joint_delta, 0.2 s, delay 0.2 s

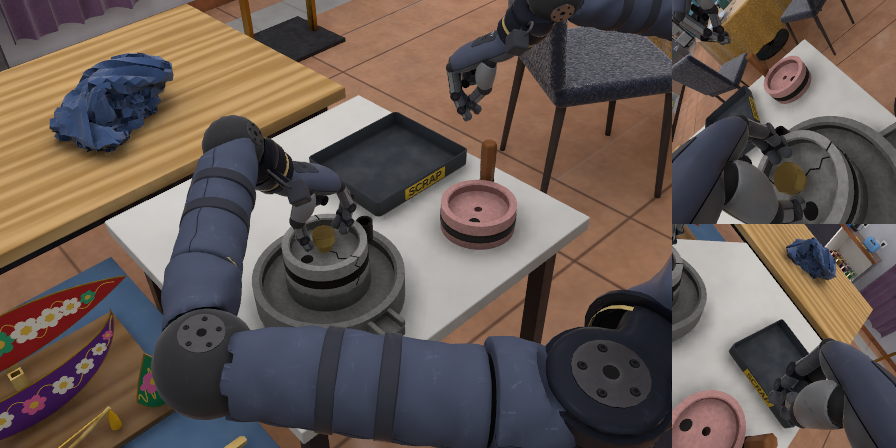R joints 94 47 -72 111 -104 80 -139, 538 -142 202, 0 0 -100, 92 39 0, 0, tips 15 56 119, 23 48 124, 5 39 119, -10 43 56, -22 42 51. L joints 98 47 -93 89 124 -70 -53, 537 160 134, 0 0 -100, 0 100 0, 43, tips 15 -20 124, 23 -77 125, 6 -78 125, -10 -40 65, -21 -39 59. Torso joints 555. Camera -87 582 785, 62 -44 -65, -63 -77 -8

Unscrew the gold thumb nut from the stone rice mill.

Rt507529478i495482490m499490493r500500500l500500500 L500500500500500500500502t499502500i500501500m500502501r500500501l500500501
